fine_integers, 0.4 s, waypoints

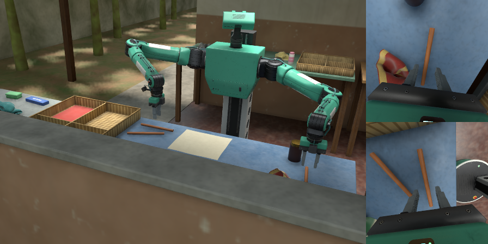R 480 -322 87, 0 0 -100, -100 -1 0, 42. L 664 544 87, 0 0 -100, -6 100 0, 42. Base. Camera 2157 549 903, -84 -35 -41, -40 92 2
47953,-32209,8683,22288,-22130,-93,4200,66400,54435,8702,868,-31384,42,4202,0,0,0

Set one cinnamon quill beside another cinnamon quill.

48278,-32128,2374,22305,-22139,-69,4200,66893,54479,2315,1001,-31368,42,4053,3,-6,-3
